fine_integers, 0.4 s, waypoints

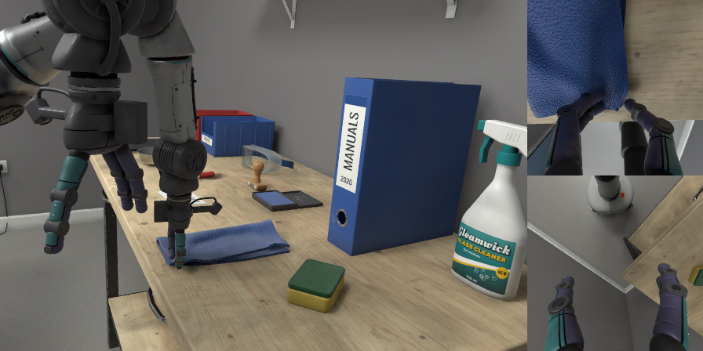R 326 21 202, 0 0 -100, 0 100 0, 83, tips 0 -50 96, 8 49 97, -8 49 97. L 238 316 18, -3 4 -100, 58 -81 -5, 20, tips 0 16 96, 8 -16 97, -8 -16 97. Camera 550 -258 337, -28 92 -26, 95 31 6
32551,2065,20239,-9,31403,-1,8320,0,-4983,9610,760,4899,9687,-760,4899,9687,23759,31624,1761,-29498,-9463,221,2012,0,1556,9593,760,-1596,9698,-760,-1576,9696

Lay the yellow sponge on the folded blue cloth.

32552,2061,20238,-9,31401,0,8320,0,-4982,9610,760,4898,9687,-760,4898,9687,23323,31469,4271,-29419,-8861,334,3150,0,2071,9616,760,-2179,9685,-760,-2129,9683
